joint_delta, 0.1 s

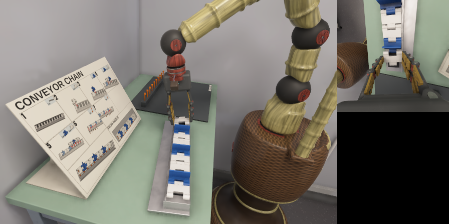R joints -32 7 26 93 4 65 107, 444 278 86, -18 -5 -98, 96 23 -19, 57. Torso joints 107. Camera 310 915 485, 24 -83 -51, -95 -32 6

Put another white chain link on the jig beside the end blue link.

R500501501501500497500487
